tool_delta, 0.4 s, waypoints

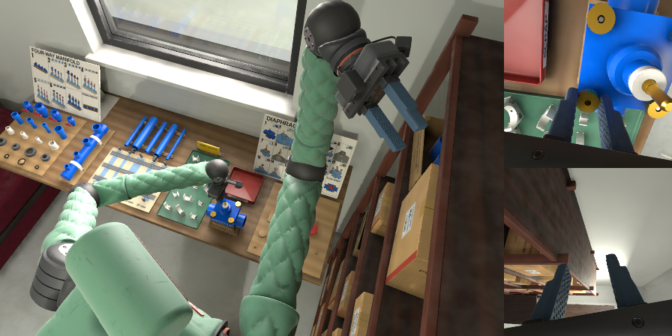R 215 391 314, 41 13 -90, 19 -98 -5, 40. L -123 1362 737, 0 100 0, -42 0 -91, 24. Base. Camera 1482, 1 84 55, 100 -1 0

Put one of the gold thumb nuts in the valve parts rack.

R500500500 L501499476500500498491 B500500500
